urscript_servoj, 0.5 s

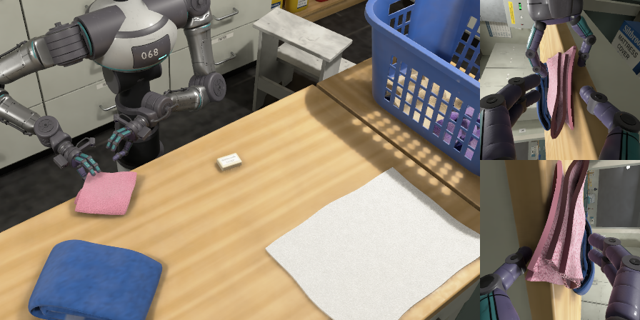R joints 124 128 23 138 -26 15 -105, 285 -275 13, 96 17 -22, 22 4 97, 46, tips 0 -29 96, 8 28 97, -8 29 97. L joints 27 0 113 106 -162 -36 9, 253 -202 33, 32 -93 -19, -6 18 -98, 32, tips 0 22 96, 8 -21 97, -8 -21 97. Torso joints 300. Camera 1234 -649 1076, -53 46 -71, 61 79 5
servoj([2.1619, 2.2393, 0.3927, 2.4002, -0.4486, 0.2680, -1.8254]) # right
rq_move(114) # right
set_thumb([0.000, -0.029, 0.096]) # right
set_index([0.008, 0.028, 0.097]) # right
set_middle([-0.008, 0.029, 0.097]) # right
servoj([0.4784, -0.0031, 1.9713, 1.8508, -2.8321, -0.6327, 0.1648]) # left
rq_move(156) # left
set_thumb([0.000, 0.022, 0.096]) # left
set_index([0.008, -0.021, 0.097]) # left
set_middle([-0.008, -0.021, 0.097]) # left
set_torso([0.300])

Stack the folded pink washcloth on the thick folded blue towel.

servoj([1.6981, 1.9361, 0.8403, 2.4448, -0.1213, 0.3634, -1.8748]) # right
set_middle([-0.008, 0.029, 0.096]) # right
rq_move(154) # left
set_thumb([0.000, 0.023, 0.096]) # left
